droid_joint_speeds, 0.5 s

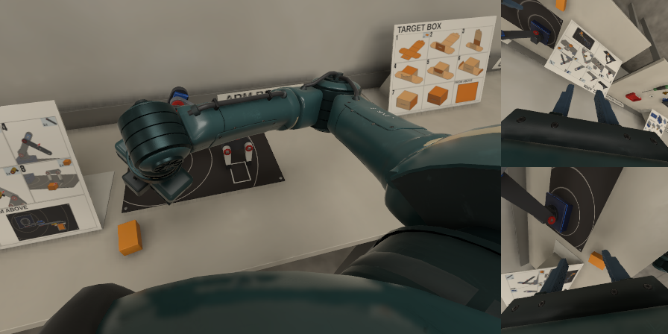R joints 73 27 -77 125 49 -98 -21, 421 -33 177, 51 11 -85, -79 -33 -52, 64. L joints 107 62 -54 115 93 -110 -123, 410 284 462, 57 -6 -82, -5 99 -11, 39. Torso joints 414. Base. Head -32 48. Camera 96 -42 520, 57 -35 -74, -53 -85 0

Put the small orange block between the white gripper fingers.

[0.11, -0.31, -0.29, -0.21, -0.05, -0.02, -0.45, 0.42, 0.01, 0.00, 0.00, -0.02, 0.00, -0.02, -0.01, 0.64, 0.000, 0.000, 0.000, 0.000, 0.00, 0.00]
